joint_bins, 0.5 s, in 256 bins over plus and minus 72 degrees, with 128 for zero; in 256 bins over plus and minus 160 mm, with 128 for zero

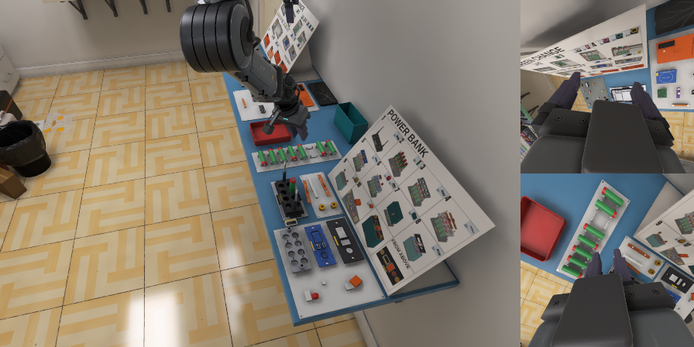R joints -30 54 -43 112 9 -36 16, 191 -265 970, 37 12 -92, 66 -73 17, 25. L joints -24 29 -12 125 5 -90 -7, 325 329 1114, 20 30 -93, -41 -84 -36, 94. Torso joints 757. Base. Camera -84 -1002 1622, 14 67 -73, 98 -20 0

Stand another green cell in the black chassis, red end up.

164 98 112 114 88 69 107 67 128 128 128 128 128 128 128 255 128 128 128 128
